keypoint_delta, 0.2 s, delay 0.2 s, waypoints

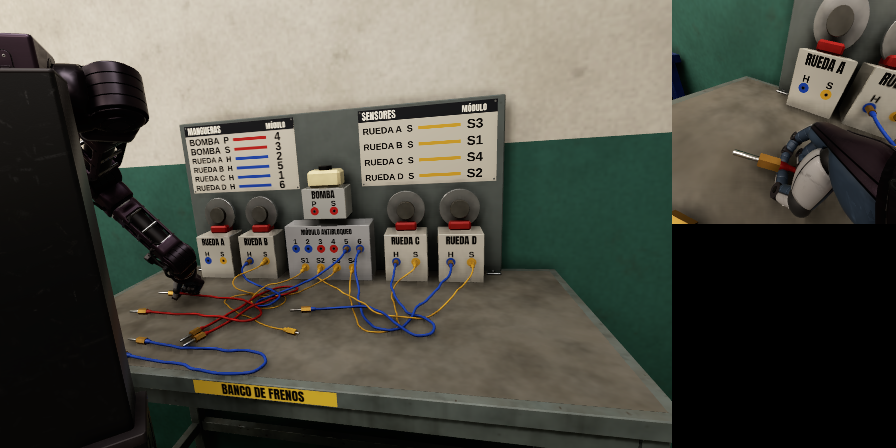R -471 408 995, -46 88 11, 23 0 97, 0, tips 14 30 89, 18 46 91, 5 38 53, -9 36 47, -18 35 43. Base. Camera 423, -2 22 97, 100 7 0

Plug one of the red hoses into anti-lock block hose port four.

R526455486501500513505500512t501507497i499493496m500500500r500500500l501499501 B500500500
